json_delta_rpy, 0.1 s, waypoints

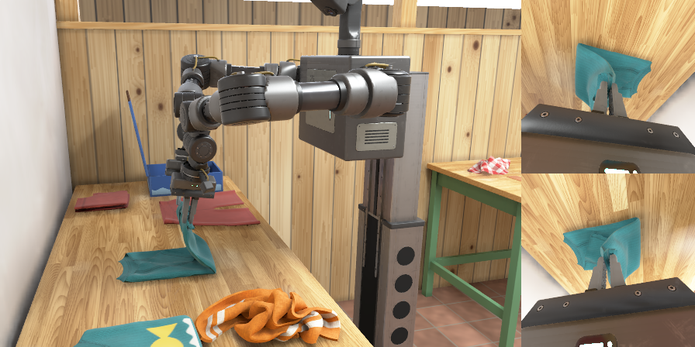R 529 -85 168, 16 17 -97, -99 2 -15, 9. L 532 70 167, 16 -18 -97, 99 0 16, 5. Base. Camera 675 1298 590, -26 -93 -24, -96 27 0

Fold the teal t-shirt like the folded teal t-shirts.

{"right": {"position": {"x": 22.6, "y": 2.9, "z": -8.1}, "rotation": {"roll": 0.0, "pitch": 3.6, "yaw": 0.1}, "grip": 0.07}, "left": {"position": {"x": 22.6, "y": 3.0, "z": -8.7}, "rotation": {"roll": 0.2, "pitch": 3.4, "yaw": -0.2}, "grip": 0.03}}
